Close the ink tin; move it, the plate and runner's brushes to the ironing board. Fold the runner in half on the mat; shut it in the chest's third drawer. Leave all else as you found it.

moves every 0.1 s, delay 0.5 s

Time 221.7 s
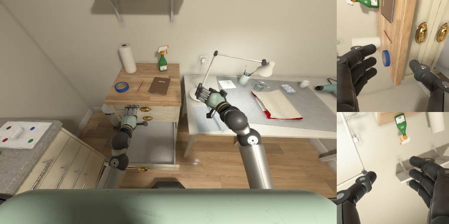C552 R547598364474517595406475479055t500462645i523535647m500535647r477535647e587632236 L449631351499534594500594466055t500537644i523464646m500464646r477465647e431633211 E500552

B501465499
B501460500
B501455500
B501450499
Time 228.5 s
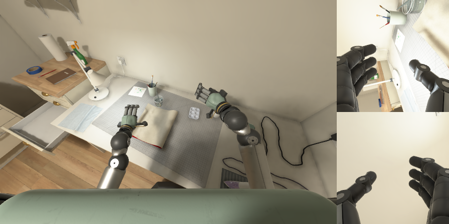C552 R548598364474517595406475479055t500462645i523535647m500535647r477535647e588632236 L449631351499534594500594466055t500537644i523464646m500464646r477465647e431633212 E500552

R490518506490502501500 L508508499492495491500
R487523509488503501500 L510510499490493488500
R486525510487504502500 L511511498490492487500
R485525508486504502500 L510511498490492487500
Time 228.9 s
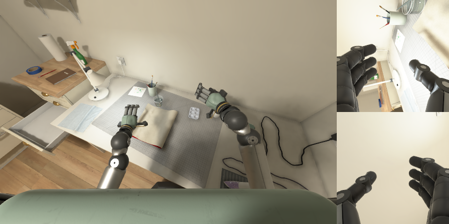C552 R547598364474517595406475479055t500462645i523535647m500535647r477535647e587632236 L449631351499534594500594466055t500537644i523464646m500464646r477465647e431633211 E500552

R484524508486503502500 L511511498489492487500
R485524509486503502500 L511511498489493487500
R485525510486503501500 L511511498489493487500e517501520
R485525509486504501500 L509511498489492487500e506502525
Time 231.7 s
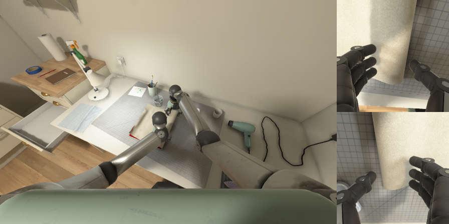C552 R509674380500600501407499536055t500462645i523535647m500535647r477535647e540609296 L488674330500600502593501463055t500537644i523464646m500464646r477465647e436630267 E500552

R501499499
R502499499
hold
hold
hold
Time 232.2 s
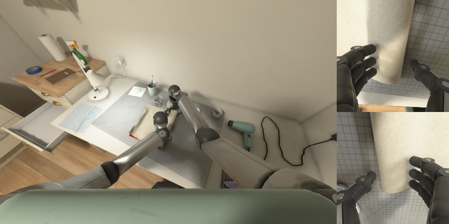C552 R508675381500600500406500535055t500462645i523535647m500535647r477535647e540607297 L489675329500600500593500464055t500537644i523464646m500464646r477465647e437630268 E500552

R500506496 L499506496
R499513494 L498511494
R499513494 L498511495
R499508497 L499507498
R500506499 L500506499
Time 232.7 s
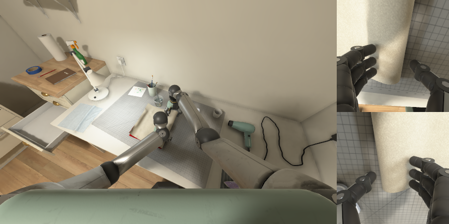C552 R509675381500600500407500535055t500462645i523535647m500535647r477535647e540607297 L489675329500600500593500464055t500537644i523464646m500464646r477465647e437630268 E500552

R500505499 L500505500
L500503499
L500502499
hold
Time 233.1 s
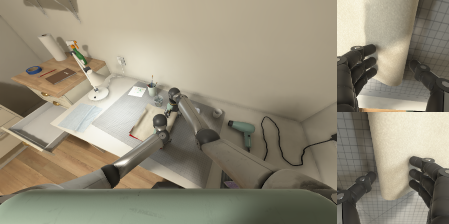C552 R508680379500600500407500535055t500462645i523535647m500535647r477535647e540608296 L488679328500600500593500464055t500537644i523464646m500464646r477465647e437631265 E500552

Ri500501500m500501500
Rt500502500i500498500m500498500r500498500 L500502499t500499501i500501501m500502501r500502500
Rt500505500i500495500m500495500r500495500 Lt500495500i500504500m500505500r500505500
Lt500495500i500505500
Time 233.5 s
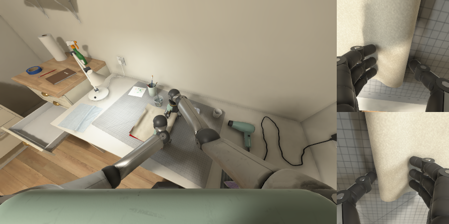C552 R508682379500600500407500536055t500462645i523535647m500535647r477535647e540608297 L488681328499600500593501464055t500537644i523465646m500464646r477465647e438631264 E500552

R501500499t500505500i500495500m500495500r500495500 Lt500495500i500505500m500505500r500505500
Rt500505500i500495500m500495500r500495500 Lt500495500m500505500r500505500
Rt500505500i500495500m500495500r500495500 Lt500495500i500505500r500505500
Rt500505500i500495500m500495500r500495500 Lt500495500m500505500r500505500
Rt500505500i500495500m500495500r500494500 Lt500495500i500505500r500505500
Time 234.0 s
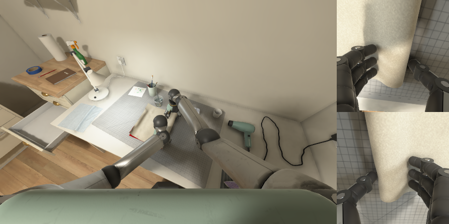C552 R508682379500600500407500535050t500465645i523533647m500533647r477533647e540608297 L488681328499600500593501464052t500535645i523466646m500466646r477466647e438631264 E500552

Rt500505500i500495500m500494500r500494500 Lt500495500m500505500r500505500
Rt500505500i500495500m500494500r500494500 Lt500495500i500505500m500505500r500505500
Rt500505500i500495500m500494500r500494500 Lt500495500m500505500r500505500
Rt500506500i500495500m500494500r500494500 Lt500495500i500505500m500505500r500505500
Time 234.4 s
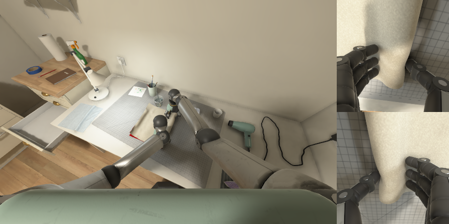C552 R508682380500600500406500535041t500470645i523528647m500529647r477529647e540608297 L488681328499600500593501464044t500530645i523469646m500468646r477468647e438631264 E500552

Rt500506500i500495500m500494500r500494500 Lt500495500m500505500r500505500
Rt500506500i500494500m500494500r500493500 Lt500495500i500505500m500505500r500505500
Rt500506499i500494499m500493499r500493499 Lt500495500m500505500r500505500
Rt500506499i500494499m500493499r500493499 Lt500495500i500505500m500505500r500506500
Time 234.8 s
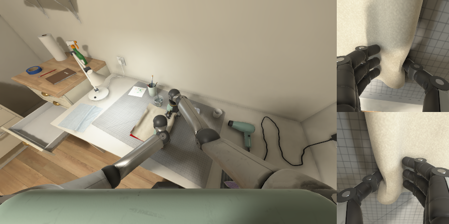C552 R509681380500600500406500535031t500475645i523523647m500524647r477524647e540608297 L488681328499600500593501464036t500525645i523471646m500471647r477471647e438631264 E500552

Rt500506500i500495500m500493500r500493500 Lt500495500i500505500m500505500
Rt500505500i500495500m500494500r500494500 Lt500495500i500505500m500506500r500506500
Rt500505500i500495500m500494499r500494499 Lt500495500i500505500m500506500r500506500
Rt500506500i500495500m500493499r500493499 Lt500494500i500505500m500506500r500506500
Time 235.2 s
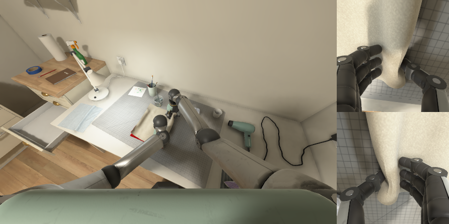C552 R509681380500600500406500535020t500480645i523518647m500518647r477518647e540608297 L488681329499600500593501464028t500520645i523474647m500474647r477474647e438631264 E500552

Rt500506500i500495500m500494500r500493500 Lt500494500i500506500m500506500r500507500
Rt500506500i500494500m500494500r500494500 Lt500494500i500506500m500506500
Rt500502499i500494499m500493499r500493499 Lt500494499i500506499m500507499r500507499
Ri500493499m500497498r500493498 Lt500493499i500506499m500507499r500507499
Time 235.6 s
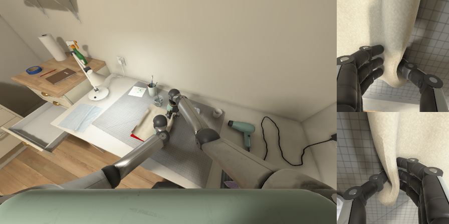C552 R509681380500600500406500535009t500485645i523512647m500512647r477512647e540608297 L488680329499600500593501464020t500515645i523477647m500477647r477477647e438631264 E500552

Ri500493499m500497498r500494499 Lt500494499i500506499m500507499r500507499
Rt500508497i500497499m500494498r500497499 Lt500494499m500502499r500507499
Rt500516494i500494497m500490497r500494497 Lt500499499i500505500
Rt500523489i500491494m500486494r500490494 Li500505500r500507499
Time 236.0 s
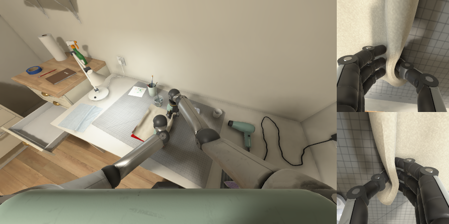C552 R509681380500600500406500535004t500488647i523508648m500509648r477506648e540608297 L488680329499600500593501464011t500510646i523481647m500481647r477481648e438631264 E500552

Rt500524487i500490494m500485493r500489494 Li500506500m500501500r500502500
Lt500498499i500502499r500502499
Rt500522488r500494497 Lt500490496i500505498m500504499r500505498
Lt500483491i500509496m500509497r500510496
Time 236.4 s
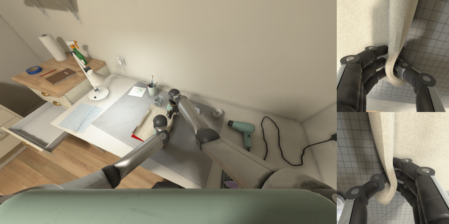C552 R508681380500600500406500535003t500487646i523505647m500508648r477503647e540608297 L488680329499600500593501464008t500507646i523485647m500482647r477485647e438631264 E500552

Lt500478488i500512495m500512496r500513495
Ri500493497
hold
Lr500508497
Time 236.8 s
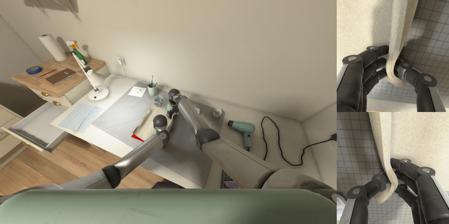C552 R509681379500600500407500535001t500490645i523502645m500509648r477496644e540608297 L488680329499600500593501464008t500508646i523486647m500482647r477486647e438631264 E500552

hold
hold
hold
Re502496505
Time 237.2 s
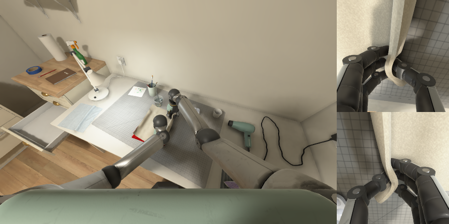C552 R509681379500600500407500536001t500490645i523502645m500509648r477496644e540608297 L488681329499600500593501464005t500505644i523489646m500482646r477492645e439631264 E500552

Re504492509
Re505489511
Re505487512
Re505485514
Re504483515
R501500499501500501500e506490509 L500501497501500499500
R502497497504500504500e511508496 L498499496505500499500
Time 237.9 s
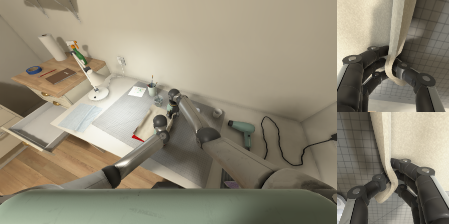C552 R508681379500600500407500536001t500490645i523501645m500509648r477496644e541607298 L488680329499600500593501464005t500504644i523489646m500482646r477492645e439631264 E500552

R503494493508500507500 L495496495510500498500
R505490489511501510500 L492492494514500497500
R506487488513501512500 L491489493517500497500
R506486488515500512500 L491489494519500497500
